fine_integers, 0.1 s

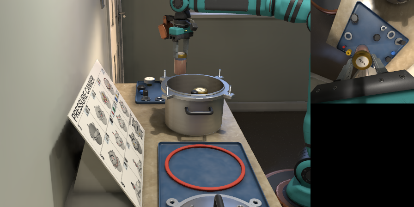R 571 -339 1031, 0 0 -100, 76 65 0, 54. Camera 820 1115 1439, -9 -91 -40, -100 9 0
57122,-33919,103050,-13139,-28505,18,5402

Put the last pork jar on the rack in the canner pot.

58003,-28448,106122,-11398,-29318,71,4408
